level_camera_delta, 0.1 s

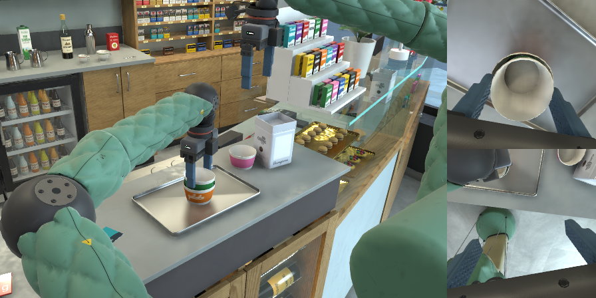R 88 262 903, 0 100 0, 46 0 89, 110. L -42 535 909, 0 100 0, 46 0 89, 71. Camera 609, 2 45 89, 100 -4 0

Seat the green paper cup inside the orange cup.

R500500500500500500500 L500501500500500500535
